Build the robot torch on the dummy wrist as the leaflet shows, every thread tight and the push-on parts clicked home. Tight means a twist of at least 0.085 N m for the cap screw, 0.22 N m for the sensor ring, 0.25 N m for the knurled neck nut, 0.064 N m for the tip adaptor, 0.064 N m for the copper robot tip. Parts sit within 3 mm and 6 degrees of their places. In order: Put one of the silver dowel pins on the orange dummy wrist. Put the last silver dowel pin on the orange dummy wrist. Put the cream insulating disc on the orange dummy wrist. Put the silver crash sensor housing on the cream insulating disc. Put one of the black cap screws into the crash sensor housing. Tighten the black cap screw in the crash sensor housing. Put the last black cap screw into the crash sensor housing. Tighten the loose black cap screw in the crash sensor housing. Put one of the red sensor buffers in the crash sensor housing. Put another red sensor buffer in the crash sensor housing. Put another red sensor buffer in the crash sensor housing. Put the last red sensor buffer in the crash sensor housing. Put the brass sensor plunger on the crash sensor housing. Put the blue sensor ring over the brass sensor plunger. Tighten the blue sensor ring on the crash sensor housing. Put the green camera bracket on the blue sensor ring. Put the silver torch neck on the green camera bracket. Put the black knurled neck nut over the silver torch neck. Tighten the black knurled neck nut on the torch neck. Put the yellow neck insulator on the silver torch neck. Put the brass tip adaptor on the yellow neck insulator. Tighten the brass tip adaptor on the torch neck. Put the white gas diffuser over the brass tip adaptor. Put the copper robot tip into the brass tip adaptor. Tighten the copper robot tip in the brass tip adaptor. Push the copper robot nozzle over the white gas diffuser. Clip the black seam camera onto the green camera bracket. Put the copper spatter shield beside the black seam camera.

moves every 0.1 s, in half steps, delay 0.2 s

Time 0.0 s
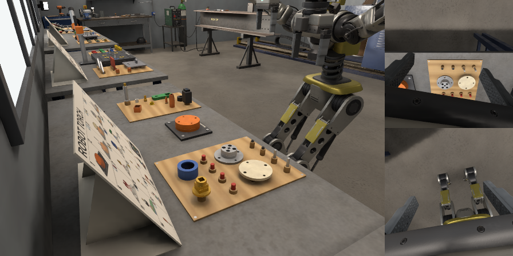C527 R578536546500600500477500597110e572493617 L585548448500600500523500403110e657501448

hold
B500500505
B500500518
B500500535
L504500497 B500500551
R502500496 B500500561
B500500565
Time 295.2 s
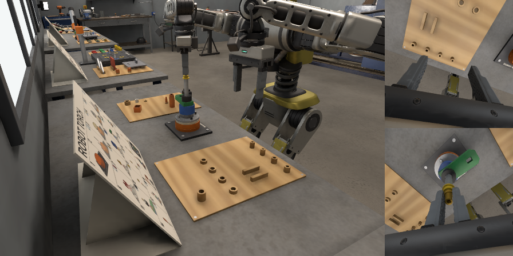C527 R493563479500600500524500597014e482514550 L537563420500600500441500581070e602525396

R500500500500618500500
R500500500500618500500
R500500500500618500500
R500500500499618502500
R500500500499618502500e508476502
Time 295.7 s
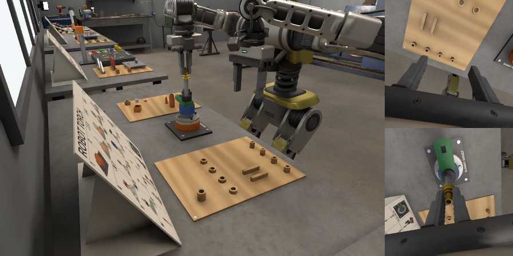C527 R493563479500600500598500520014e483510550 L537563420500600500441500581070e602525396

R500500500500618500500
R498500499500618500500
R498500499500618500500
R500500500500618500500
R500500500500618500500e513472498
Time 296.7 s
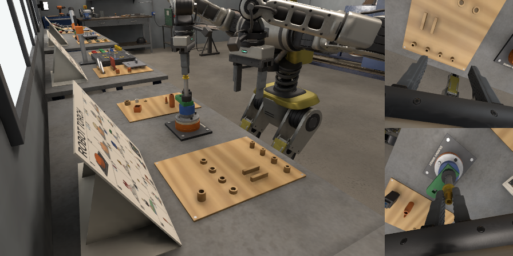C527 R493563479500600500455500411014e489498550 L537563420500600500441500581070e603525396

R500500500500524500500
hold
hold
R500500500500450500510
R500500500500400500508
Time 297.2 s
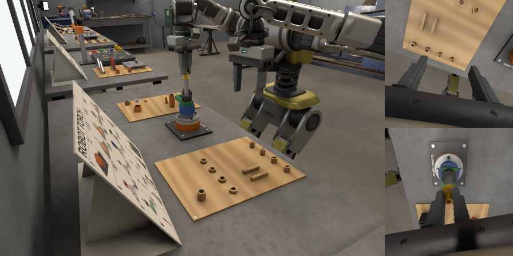C527 R493563479500600500422500437014e490496550 L537563420500600500441500581070e603525396

R500500500500384500500
R500502500500382500500
R500502500500382500500
R500500500500382500500
R500500500500382500500e493516501
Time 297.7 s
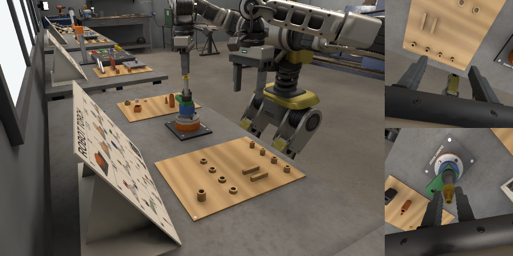C527 R493563479500600500504500400022e486503550 L537563420500600500441500581070e603525396

R500500500500382500500
R500500500500382500500
R500500500500382500500
R500500500500382500500
R500500500500382500500
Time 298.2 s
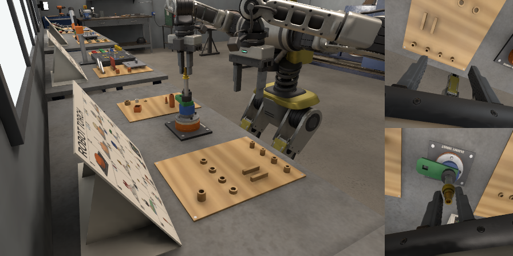C527 R493563479500600500592500460022e484508550 L537563420500600500441500581070e603525396

R500500500500382500500
R500500500500382500500e496512498
R500500500500382500500
R500500500500382500500
R500500500500382500500
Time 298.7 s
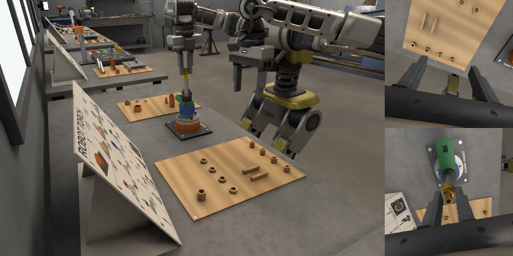C527 R493563479500600500576500565022e482513550 L537563420500600500441500581070e603525396

R500502500500382500500
R500500500500382500500
R500500500502382501500
R500500500502382501500e500506496
R500500500500382500500
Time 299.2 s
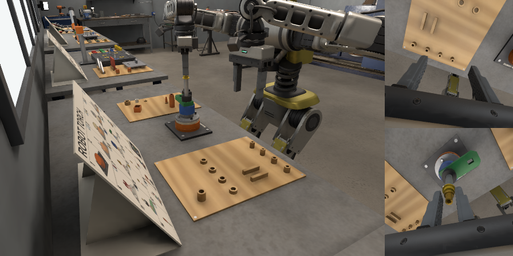C527 R493563479500600500475500597022e481517550 L537563420500600500441500581070e603525396

R500500500500382500500
R500500500500390500500
R501500498500430500500
R500500500500484500478
R500502500500546500500
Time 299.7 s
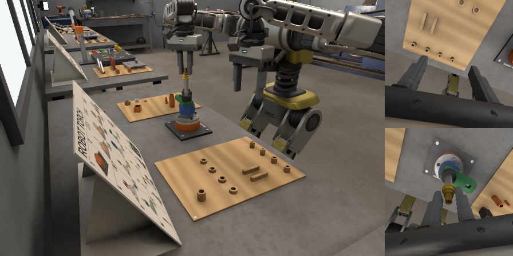C527 R493563479500600499404500527022e481520549 L537563420500600500441500581070e603525396

R500500500500594500500
R500500500500614500500e503484504
R500500500500618500500
R500500500501620498500
R500500500500618500500
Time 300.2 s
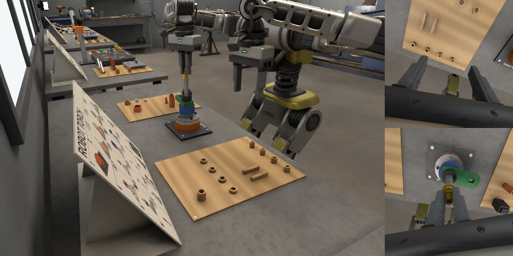C527 R493563479500600500440500580014e482517550 L537563420500600500441500581070e602525396

R500500500500618500500
R500500500500618500500
R500500500500618500500e503482506
R500500500500618500500
R500500500500618500500
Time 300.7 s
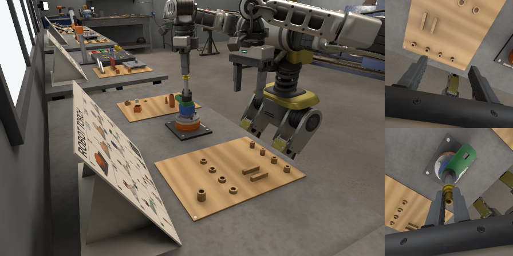C527 R493563479500600500546500589014e482514550 L537563420500600500441500581070e602525396

R500500500500618500500
R500500500499618502500
R500500500499618502500e506478506
R500500500500618500500
R500500500500620500500
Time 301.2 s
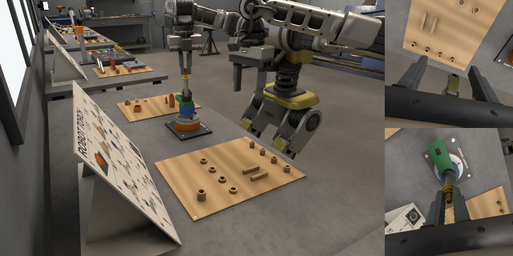C527 R493563479500600500600500498014e484509550 L537563420500600500441500581070e602525396

R500500500500620500500
R500500500500618500500
R500500500500618500500e512472500
R500500500500618500500
R500500500500618500500
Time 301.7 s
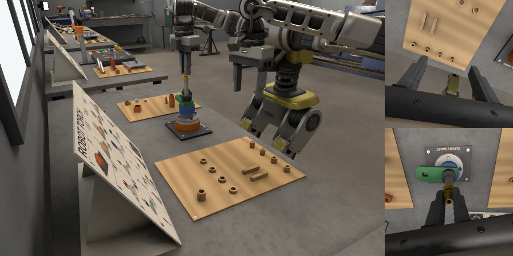C527 R493563479500600500541500409014e486503551 L537563420500600500441500581070e602525396

R500500500500618500500
R500500500502618501500
R500500500502610501500
R500500500500568500500
R500500500500516500510
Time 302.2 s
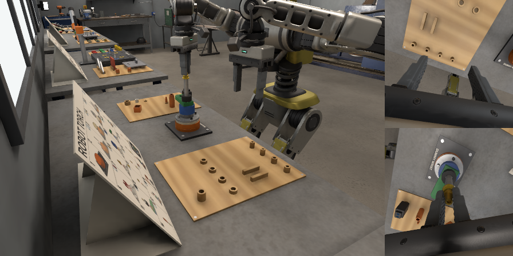C527 R493563479500600500437500423014e489497550 L537563420500600500441500581070e603525396

R500500500500454500508
R500500500500406500500
R497500501500386500500
R500502500500382500500
R501500498500382500500
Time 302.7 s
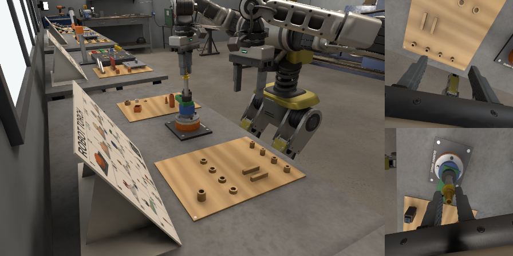C527 R493563479500600500460500408022e487500550 L537563420500600500441500581070e603525396

R500500500500382500500
R499500502500382500500e493516501
R500500500500382500500
R500500500500382500500
R500502500500382500500
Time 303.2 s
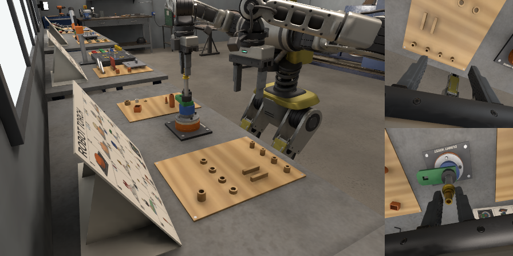C527 R493563479500600500565500424022e485506550 L537563420500600500441500581070e603525396

R500500500500380500500
R500500500500380500500
R500500500500382500500
R500500500500382500500
R500500500500382500500e497510501
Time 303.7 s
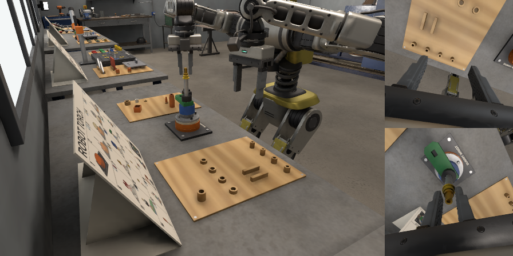C527 R493563479500600500597500526022e483512550 L537563420500600500441500581070e603525396

R500500500500382500500
R500500500500382500500
R500502500500382500500
R500500500500382500500
R500500500502382501500
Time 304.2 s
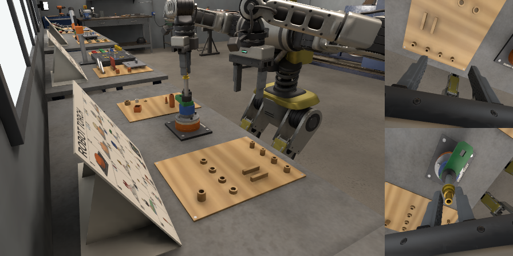C527 R493563479500600500519500598022e482516550 L537563420500600500441500581070e603525396

R501500498502382501500
R501500498500382500500
R500500500500382500500e499506497
R499500502500390500500
R500500500500432500500
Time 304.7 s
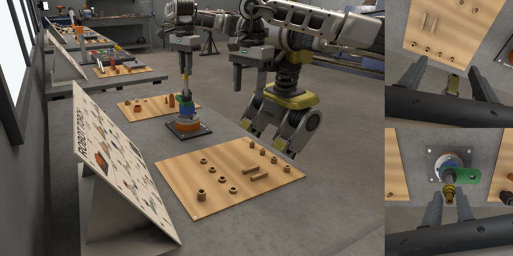C527 R493563479500600500420500560022e481519549 L537563420500600500441500581070e602525396

R500500500500476500500
hold
hold
R500500500500550500478
R500500500500600500500
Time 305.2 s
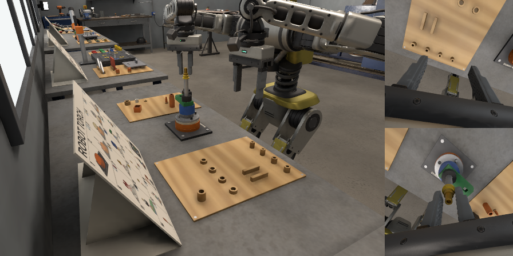C527 R493563479500600500402500522022e481520549 L537563420500600500441500581070e602525396

R500500500500618500500
R500500500500618500500
R500500500500618500500e504482502
R500500500500618500500
R500500500500618500500
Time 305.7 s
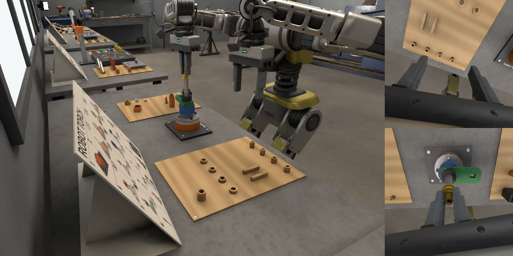C527 R493563479500600500459500591014e482517550 L537563420500600500441500581070e602525396

R500500500500618500500
R500500500500618500500
R500500500500618500500
R500500500500618500500e504480505
R500500500499618502500
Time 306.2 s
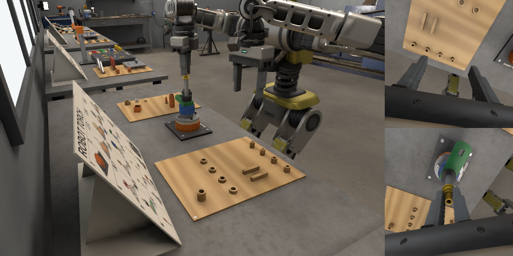C527 R493563479500600500564500577014e482514550 L537563420500600500441500581070e602526396

R500500500499618502500
R500500500500620500500
R498500499500620500500
R500500500500618500500
R500500500499618502500
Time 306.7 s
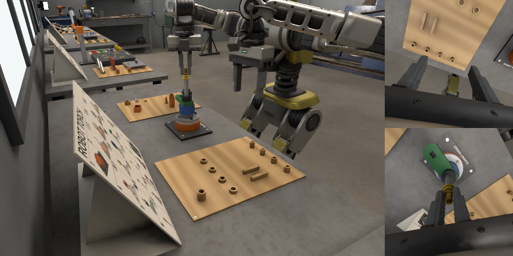C527 R493563479500600500597500475014e484509550 L537563420500600500441500581070e602525396

R500500500499618502500e509476500
R500500500500618500500
R500500500500618500500
R500500500500618500500
R500500500500618500500e515470497
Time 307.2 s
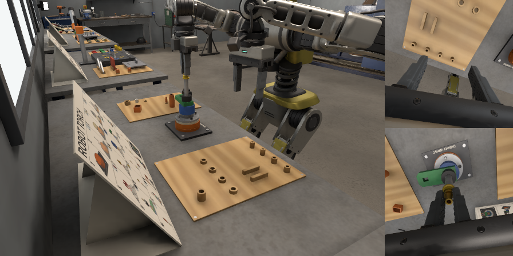C527 R493563479500600500520500402014e486503551 L537563420500600500441500581070e603525396

R500500500500618500500
R500500500500610500500
R500500500500568500500
R500500500500516500510
R500500500500454500508
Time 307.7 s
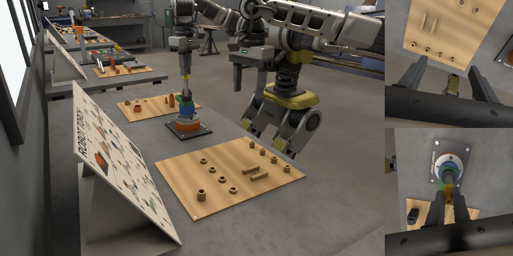C527 R493563479500600500425500434014e489497550 L537563420500600500441500581070e603525396

R500500500500406500500
R500500500500386500500
R500500500500382500500
R500500500500382500500
R498500499500382500500
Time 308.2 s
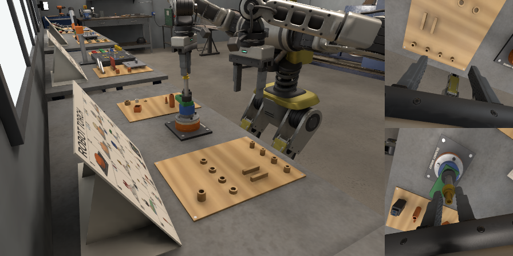C527 R493563479500600500481500402022e486502551 L537563420500600500441500581070e602525396

R498500499500382500500
R500502500500382500500
R500502500500382500500e496512500
R500500500500382500500
R500498500500382500500
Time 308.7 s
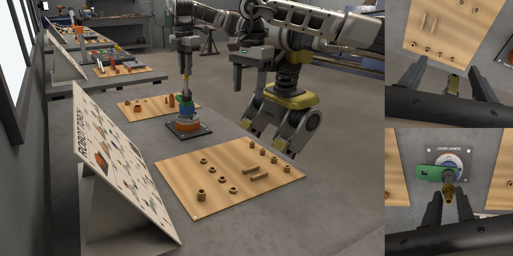C527 R493564479500600500580500440022e484508551 L537563420500600500441500581070e602525396

R500500500500382500500
R500500500500382500500
R500500500500382500500
R500500500500382500500
R500500500500382500500
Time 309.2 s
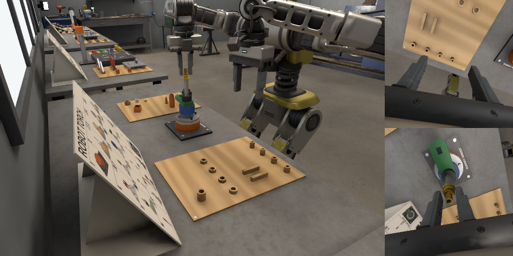C527 R493563479500600500589500546022e482513550 L537563420500600500441500581070e602525396

R502502501500380500500
R500500500500380500500e498508499
R500500500500382500500
R500500500500382500500
R500502500500382500500
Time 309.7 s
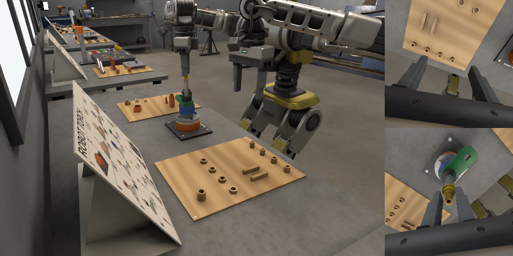C527 R493563479500600500497500600022e482517550 L537563420500600500441500581070e602525396

R500500500500382500500
R500500500500382500500
R500500500500390500500
R501500498500432500500
R500500500502484501478
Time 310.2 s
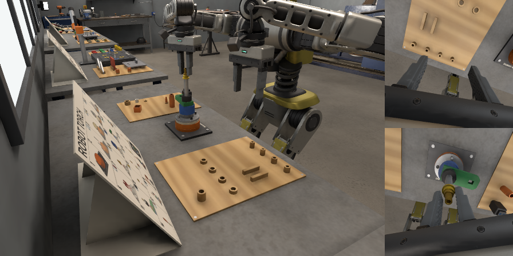C527 R493563479500600500409500541022e481520549 L537563420500600500441500581070e603525396

R500500500502546501500
R500500500500594500500e502484505
R500500500500616500500
R500500500500618500500
R500500500500618500500
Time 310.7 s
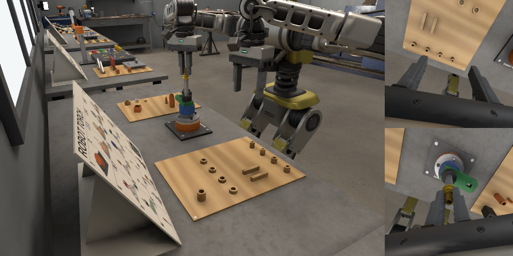C527 R493564479500600500424500564014e481518549 L537563420500600500441500581070e603525396

R500500500500618500500
R500500500500618500500
R500500500500618500500
R500500500500618500500
R500500500500618500500e504480505
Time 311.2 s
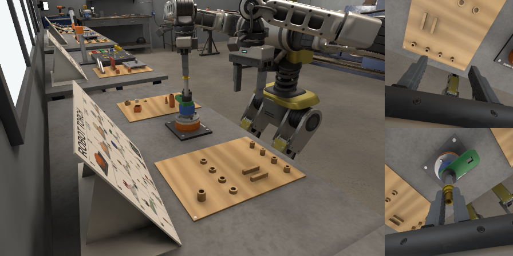C527 R493564479500600500525500597014e482516550 L537563420500600500441500581070e603525396

R500500500499618502500
R500500500500618500500
R500500500500620500500
R500500500500620500500
R500500500500618500500
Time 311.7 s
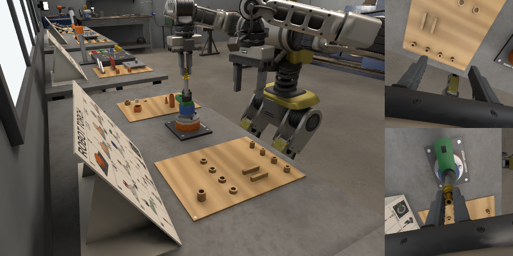C527 R493564479500600500598500520014e483511550 L537563420500600500441500581070e603525396

R500500500500618500500
R500500500500618500500e509474500
R500500500500618500500
R500500500500618500500
R500500500500618500500
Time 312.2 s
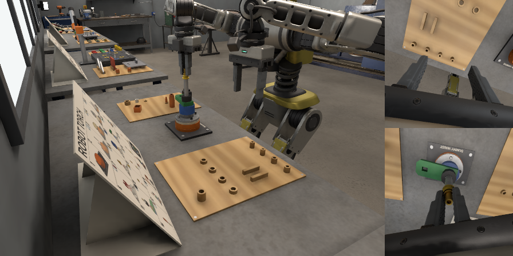C527 R493564479500600500561500420014e485505551 L537563420500600500441500581070e603525396

R500500500500620500500
R500500500500620500500
R498500499500620500500
R500500500500612500500
R500500500500570500500
